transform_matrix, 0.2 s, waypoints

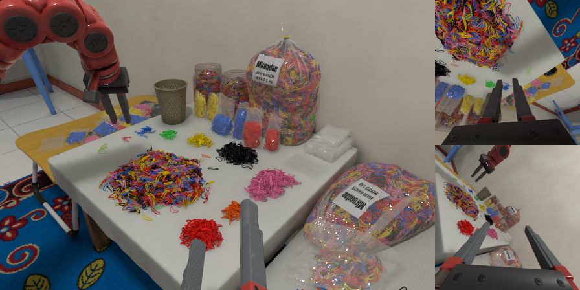R 507 -191 182, 77 63 7, 37 -53 76, 80. L 644 257 134, 28 30 -91, -73 68 0, 21. Camera 326 -356 440, 63 59 -51, 68 -73 -1
right matrix: -0.516 0.369 0.773 0.507 0.565 -0.532 0.631 -0.191 0.644 0.762 0.066 0.182; gripper: 0.080
left matrix: -0.623 -0.732 0.275 0.644 -0.668 0.681 0.300 0.257 -0.407 0.003 -0.913 0.134; gripper: 0.021

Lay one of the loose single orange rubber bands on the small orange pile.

right matrix: -0.512 0.373 0.773 0.507 0.564 -0.533 0.631 -0.191 0.647 0.760 0.062 0.181
left matrix: -0.622 -0.732 0.278 0.646 -0.670 0.682 0.293 0.260 -0.404 -0.003 -0.915 0.112
